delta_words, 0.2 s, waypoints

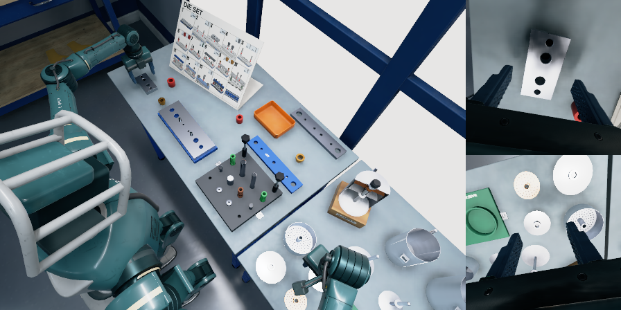R 218 752 59, 0 100 0, -60 0 80, 62. L -392 900 886, 0 100 0, 80 0 60, 82. Base. Camera 1808, 0 88 48, 100 -1 0

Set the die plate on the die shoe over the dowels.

L down 9 near 1 B500500500
